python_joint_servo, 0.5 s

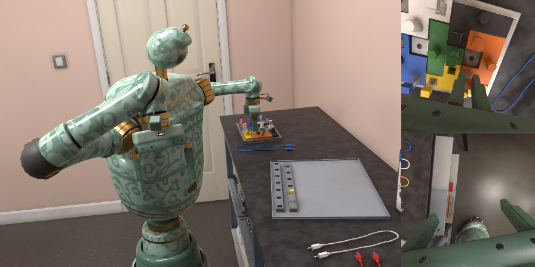R joints 158 83 -115 124 -140 144 -160, 367 -422 301, 24 -20 -95, -62 -78 1, 110. L joints 115 136 -104 114 116 -113 49, 137 610 58, 0 0 -100, 54 -84 0, 12. Torso joints 304. Base. Camera 887 -1104 702, -49 80 -33, 86 49 -9
right.servo_j([2.755, 1.444, -2.013, 2.171, -2.438, 2.505, -2.795])
right.gripper.move(0.110)
left.servo_j([2.007, 2.373, -1.814, 1.982, 2.016, -1.979, 0.851])
left.gripper.move(0.012)
torso.move(0.304)
base.move(0.000, 0.000, 0.000)

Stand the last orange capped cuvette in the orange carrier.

left.servo_j([2.008, 2.374, -1.814, 1.983, 2.015, -1.978, 0.852])
left.gripper.move(0.028)
